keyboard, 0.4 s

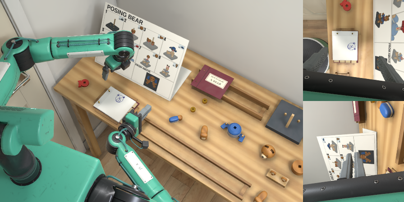R -75 1402 807, 57 18 80, -6 98 -18, 5. L -196 1292 931, -25 95 17, 71 6 70, 110. Base. Camera 1522, -4 86 52, 100 4 0

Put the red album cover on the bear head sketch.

R> d87 f2 w24 k2 j2 z2
